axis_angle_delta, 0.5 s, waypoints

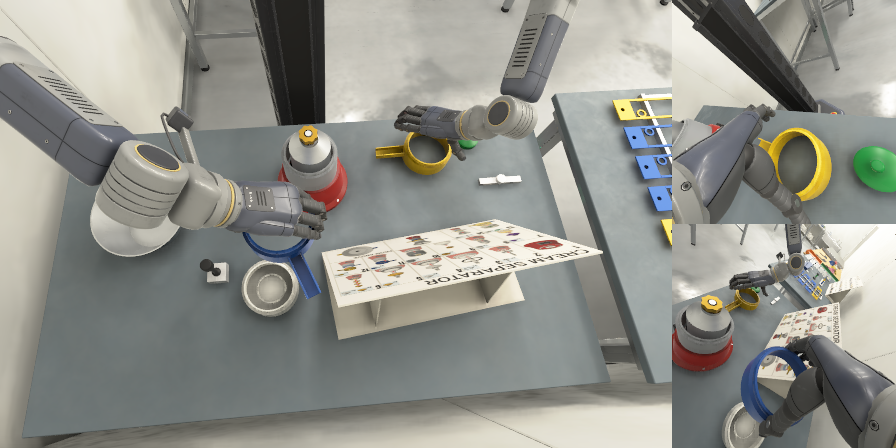R 448 -177 257, 0 0 -100, 13 99 0, 96, tips 15 -19 120, 22 108 123, 4 107 125, -12 103 122, -28 98 105. L 297 220 57, 0 0 -100, 87 50 0, 96, tips 15 36 106, 21 -130 107, 4 -130 108, -12 -131 104, -30 -123 86. Base. Camera 655 -171 791, -30 13 -94, 34 94 2

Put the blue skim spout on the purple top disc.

right position: -5.1 3.0 2.1; rotation: 0.00 0.01 1.00 21.6; thumb: -0.2 1.4 0.3; index: 0.0 -1.9 0.6; middle: 0.0 -1.0 0.1; ring: 0.0 -0.3 0.0
left position: 0.0 0.0 0.0; thumb: 0.0 0.0 0.0; index: 0.0 0.1 0.1; middle: 0.0 0.0 0.1; ring: 0.0 0.0 0.0; little: -0.1 -0.1 -0.2
base: 0.0 0.0 0.0
